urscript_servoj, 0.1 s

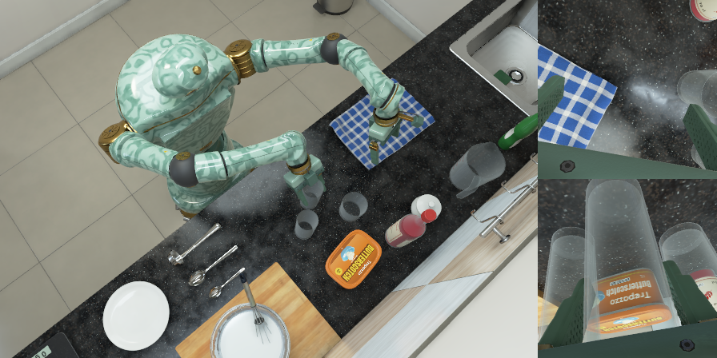R joints 135 -13 -107 64 -112 87 -128, 617 121 114, 56 1 -83, 0 100 1, 63. L joints 130 46 -87 67 131 -118 -105, 656 365 193, 35 -1 -94, 22 -97 9, 110. Torso joints 190. Camera 807 -209 1280, -26 21 -94, 64 77 -1
servoj([2.3545, -0.2283, -1.8746, 1.1166, -1.9597, 1.5132, -2.2298]) # right
rq_move(109) # right
servoj([2.2625, 0.7972, -1.5228, 1.1710, 2.2799, -2.0584, -1.8344]) # left
rq_move(0) # left
set_torso([0.190])

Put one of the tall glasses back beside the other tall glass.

servoj([2.3313, -0.2435, -1.8843, 1.0930, -1.9698, 1.4933, -2.2251]) # right
rq_move(133) # right
servoj([2.2630, 0.7975, -1.5230, 1.1725, 2.2807, -2.0588, -1.8329]) # left
